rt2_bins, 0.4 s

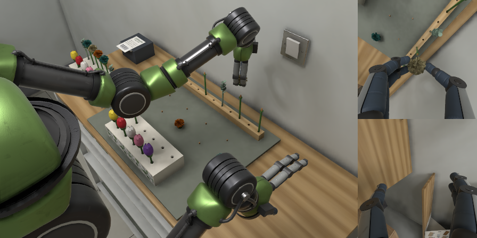R 521 -259 234, 88 -6 -47, 47 4 88, 126, tips 0 -75 146, 12 74 147, -12 74 147. L 751 101 222, 0 0 -100, 82 58 0, 29, tips 0 24 145, 12 -22 146, -12 -23 146. Base. Camera 103 -487 909, 39 59 -70, 78 -62 -8

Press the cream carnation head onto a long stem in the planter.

0 128 128 128 128 128 128 0 128 128 128 128 128 128 128 128 128 130 129 104 128 128 128 225 128 128 128 128 128 128 128 128 128 128 128 128
